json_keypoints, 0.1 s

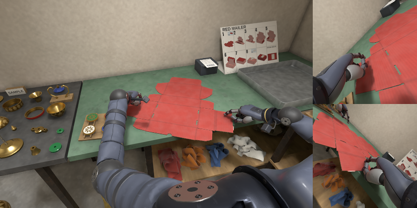R 523 -195 839, 31 14 -94, 85 39 34, 0, tips 33 78 94, 29 110 121, 5 40 64, -10 38 58, -22 37 55. L 729 256 871, 21 -9 -97, -92 33 -23, 0, tips 33 -78 95, 29 -109 122, 5 -41 64, -10 -38 59, -22 -37 54. Base. Camera 11 282 1444, 77 -14 -62, -22 -98 -4
{"right": {"points": [485.3, -212.3, 951.8, 514.0, -198.9, 835.6, 531.1, -191.1, 842.5], "thumb": [33.0, 77.7, 94.5], "index": [29.0, 109.7, 121.2], "middle": [5.2, 40.2, 63.9], "ring": [-9.7, 37.7, 58.4], "little": [-22.3, 37.3, 54.6]}, "left": {"points": [703.4, 266.2, 987.5, 719.9, 259.3, 868.4, 738.2, 252.7, 873.0], "thumb": [32.7, -77.9, 94.8], "index": [29.1, -109.4, 121.5], "middle": [5.2, -40.6, 63.7], "ring": [-9.8, -37.6, 58.6], "little": [-22.0, -37.1, 54.4]}, "base": [0.0, 0.0, 0.000]}

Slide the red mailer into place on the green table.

{"right": {"points": [485.4, -211.9, 946.0, 514.1, -198.4, 829.8, 531.2, -190.6, 836.7], "thumb": [33.1, 77.2, 94.6], "index": [29.1, 109.3, 121.6], "middle": [5.2, 40.6, 63.6], "ring": [-9.7, 37.7, 58.3], "little": [-22.2, 37.3, 54.5]}, "left": {"points": [717.3, 275.6, 957.4, 735.3, 269.2, 838.6, 753.5, 262.5, 843.4], "thumb": [32.7, -77.2, 95.4], "index": [29.1, -109.5, 121.5], "middle": [5.2, -40.6, 63.6], "ring": [-9.9, -37.7, 58.5], "little": [-21.8, -37.1, 54.4]}, "base": [-0.1, 0.0, 0.000]}
